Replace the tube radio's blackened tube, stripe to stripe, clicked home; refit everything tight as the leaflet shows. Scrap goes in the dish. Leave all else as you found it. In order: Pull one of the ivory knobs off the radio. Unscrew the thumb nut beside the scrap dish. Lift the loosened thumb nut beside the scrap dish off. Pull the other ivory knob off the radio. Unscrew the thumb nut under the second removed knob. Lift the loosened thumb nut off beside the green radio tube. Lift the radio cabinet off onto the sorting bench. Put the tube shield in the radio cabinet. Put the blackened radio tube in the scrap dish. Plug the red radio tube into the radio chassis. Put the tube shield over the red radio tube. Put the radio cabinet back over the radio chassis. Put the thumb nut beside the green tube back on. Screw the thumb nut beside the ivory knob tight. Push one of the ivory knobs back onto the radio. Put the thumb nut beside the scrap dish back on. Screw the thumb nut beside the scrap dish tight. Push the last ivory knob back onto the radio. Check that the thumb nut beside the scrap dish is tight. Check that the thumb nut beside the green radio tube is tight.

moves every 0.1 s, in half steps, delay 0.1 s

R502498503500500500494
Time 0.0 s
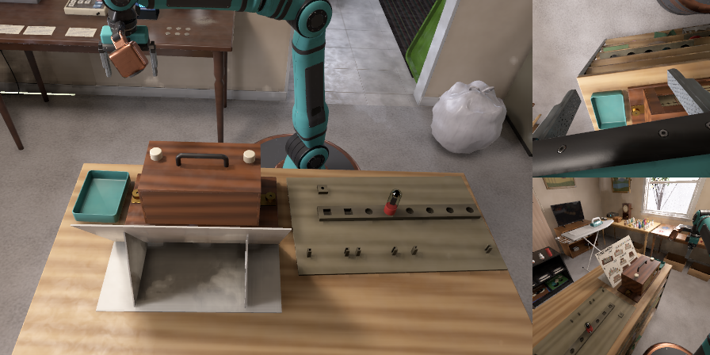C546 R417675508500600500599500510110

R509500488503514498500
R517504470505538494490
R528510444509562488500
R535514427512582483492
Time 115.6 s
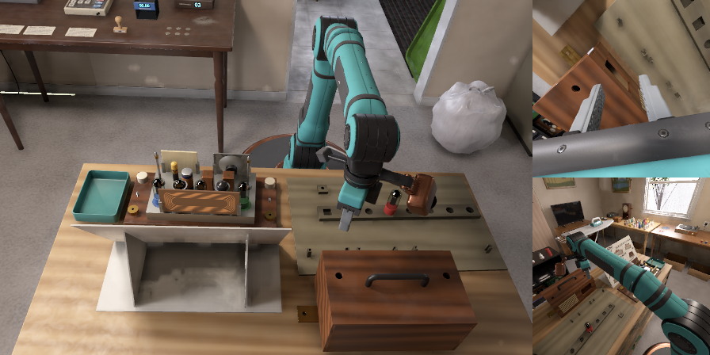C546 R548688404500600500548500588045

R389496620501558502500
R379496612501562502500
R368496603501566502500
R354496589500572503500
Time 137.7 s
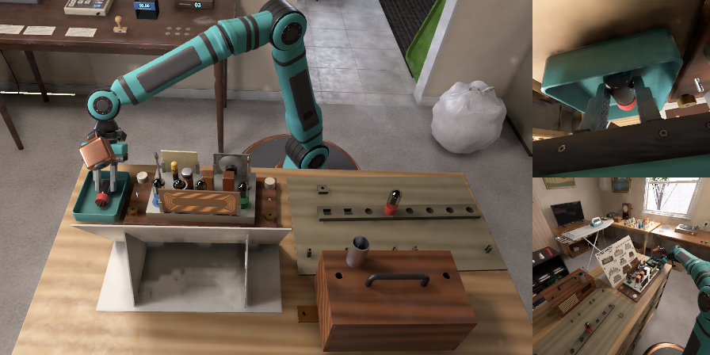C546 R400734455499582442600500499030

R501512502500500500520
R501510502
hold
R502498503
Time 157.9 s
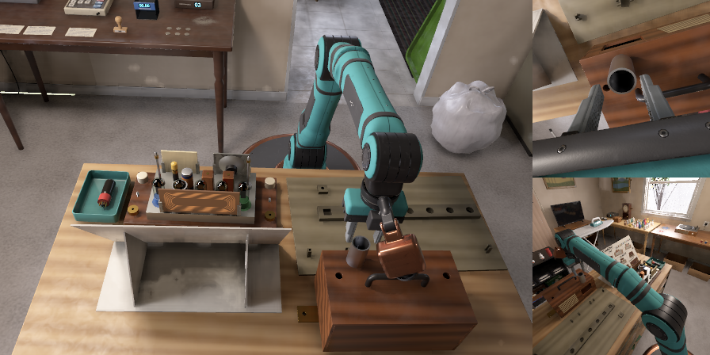C546 R558687385500600500600500499048

R500540503
R501526504
R501514504
hold
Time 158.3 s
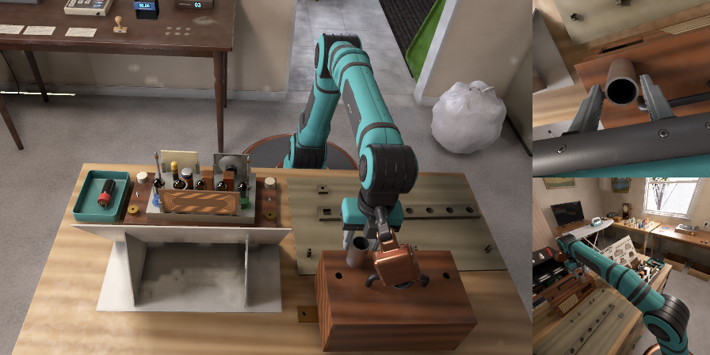C546 R558693385500600500600500499048

R501500502499502498494
hold
R501498502499500498494
R500496503500500500500
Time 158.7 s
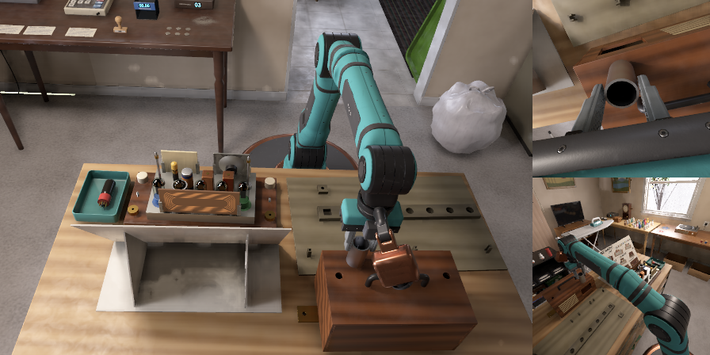C546 R558693385500600500600500499039

R500496503500500500494
hold
hold
hold
R496478508
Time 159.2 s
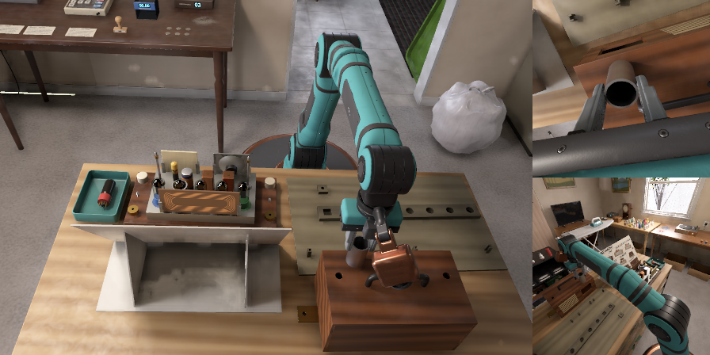C546 R558693385500600500600500499038

R490462520
R470458550
R448468581
R428480608
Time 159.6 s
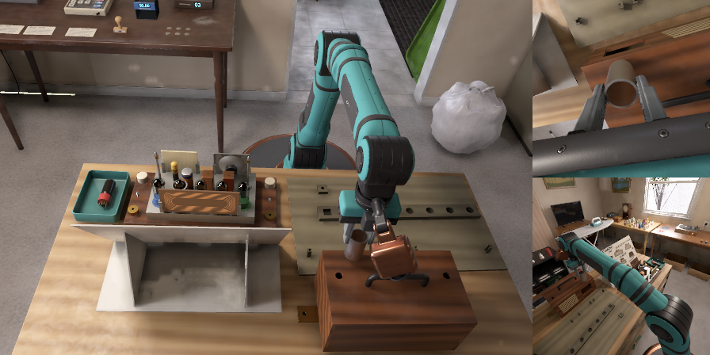C546 R555689389500600500600500499038

R418486621
R414488626
R414490626
R408492621
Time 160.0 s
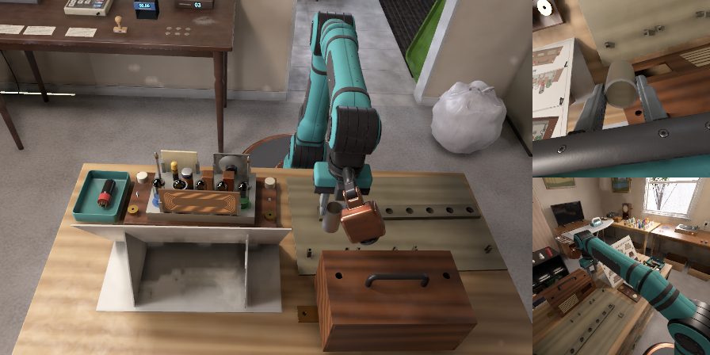C546 R542687408501600500600499499038

R401492616
R389492605
R380494594
R370494579
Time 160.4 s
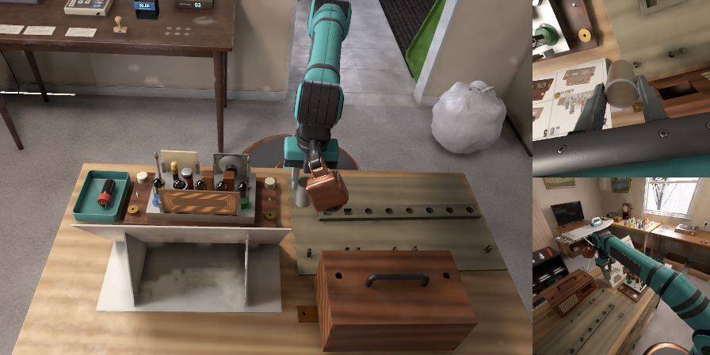C546 R528686423501600500600499499038

R363496567
R357496556
R355498550
R355498546
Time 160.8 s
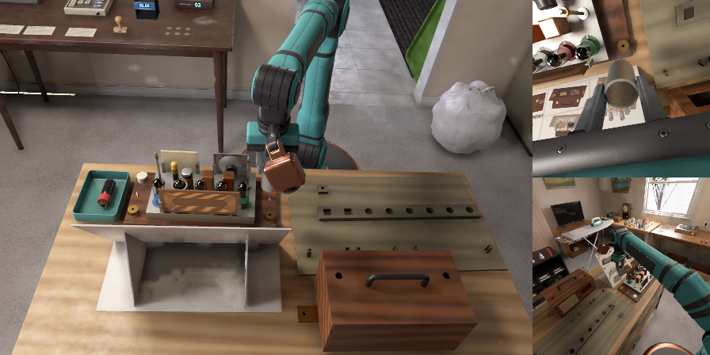C546 R505686434501600500600499499038

R359498542
R377496536
R401496528
R437496519
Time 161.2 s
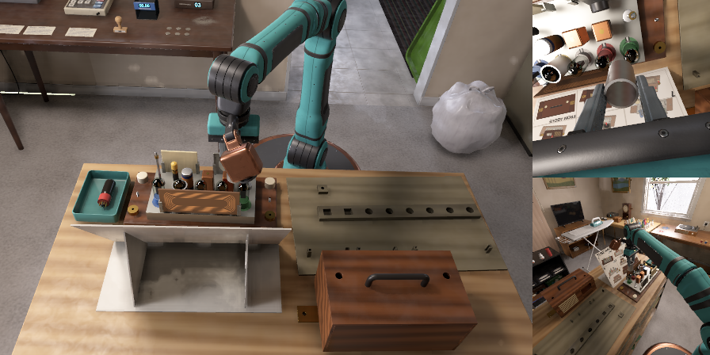C546 R485686439501600500600499499038

hold
hold
hold
hold
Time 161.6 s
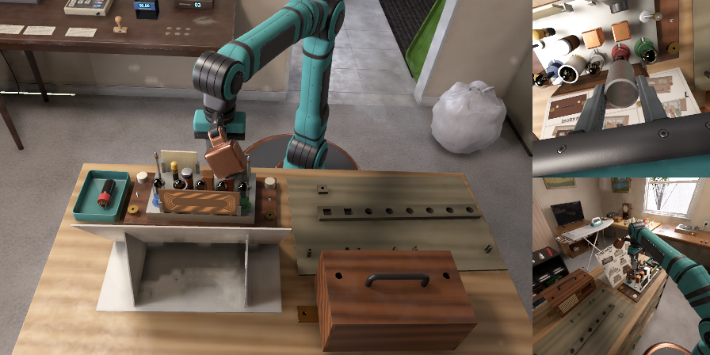C546 R481686440501600500600499499038

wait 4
R504498502
hold
hold
R502512503
R502528503
